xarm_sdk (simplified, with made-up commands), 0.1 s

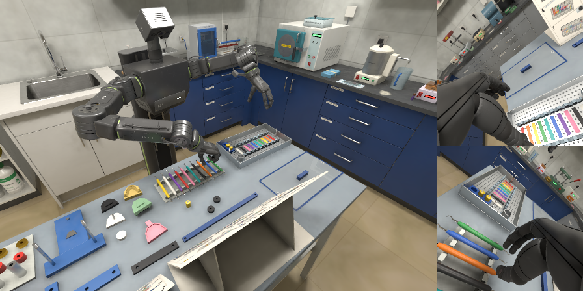R 538 -136 88, 0 3 -100, 35 94 2, 27, tips 12 19 104, 20 59 106, 5 58 105, -8 34 56, -18 33 50. L 539 180 229, 0 0 -100, -100 0 0, 81, tips 13 10 103, 18 -89 104, 3 -90 105, -11 -90 102, -24 -88 86. Base. Camera 1005 -582 647, -55 59 -60, 73 68 0
right.set_servo_cartesian([537.8, -135.9, 87.7, 178.7, -0.7, 159.7])
right.set_gripper_position(280)
right.move_thumb(12.2, 19.4, 104.1)
right.move_index(20.2, 58.9, 105.8)
right.move_middle(5.4, 58.3, 105.0)
right.move_ring(-8.3, 33.5, 55.6)
right.move_little(-18.0, 32.9, 49.8)
left.set_servo_cartesian([539.2, 180.4, 228.7, 179.9, 0.0, -90.0])
left.set_gripper_position(850)
left.move_thumb(12.6, 10.3, 103.3)
left.move_index(17.7, -89.1, 104.2)
left.move_middle(3.3, -89.5, 105.2)
left.move_ring(-10.6, -90.1, 102.1)
left.move_little(-23.7, -87.9, 85.7)
base.move(0.0, 0.0, 0.0)

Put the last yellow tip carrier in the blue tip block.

right.set_servo_cartesian([565.1, -220.4, 85.9, 179.5, -0.1, 157.2])
right.set_gripper_position(279)
right.move_thumb(12.2, 19.5, 104.1)
right.move_index(19.9, 59.4, 105.5)
right.move_middle(5.4, 58.2, 104.8)
right.move_ring(-8.4, 33.5, 55.6)
right.move_little(-17.8, 33.0, 50.0)
left.set_servo_cartesian([539.2, 180.6, 228.3, 179.9, -0.1, -90.0])
